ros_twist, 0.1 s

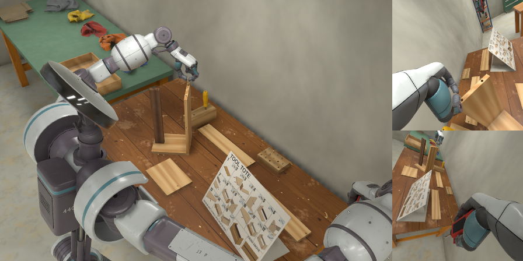R 636 -615 454, -1 -1 -100, 64 77 -1, 34, tips 7 29 151, 30 80 153, 7 88 154. L 751 394 404, 4 -7 -100, -51 86 -8, 0, tips 24 -46 133, 27 -69 135, 9 -56 78. Base. Camera -249 -894 1500, 47 58 -66, 77 -64 -1

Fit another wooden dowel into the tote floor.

right_twist: {linear: {x: 0.000, y: 0.000, z: 0.000}, angular: {x: 0.00, y: 0.00, z: 0.00}}
right_gripper: {position: 0.019}
right_thumb: {thumb_x: 0.000, thumb_y: 0.000, thumb_z: 0.000}
right_index: {index_x: 0.000, index_y: 0.000, index_z: 0.000}
right_middle: {middle_x: 0.000, middle_y: 0.000, middle_z: 0.000}
left_twist: {linear: {x: 0.005, y: 0.007, z: -0.033}, angular: {x: 0.00, y: 0.00, z: 0.00}}
left_gripper: {position: 0.000}
left_thumb: {thumb_x: 0.000, thumb_y: 0.000, thumb_z: 0.000}
left_index: {index_x: 0.000, index_y: 0.000, index_z: 0.000}
left_middle: {middle_x: 0.000, middle_y: 0.000, middle_z: 0.000}
cmd_vel: {linear: {x: 0.000, y: 0.000}, angular: {z: 0.00}}
